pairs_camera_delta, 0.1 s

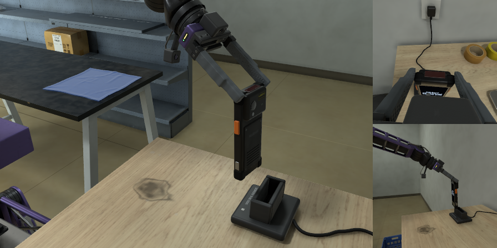R 104 -61 582, 61 76 -22, -66 34 -66, 69. Camera 468, -1 -89 -46

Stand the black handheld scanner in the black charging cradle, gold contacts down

position x=+30 y=+10 z=-17 rotation rx=+1.7 ry=-7.6 rz=-1.8 grip=-10
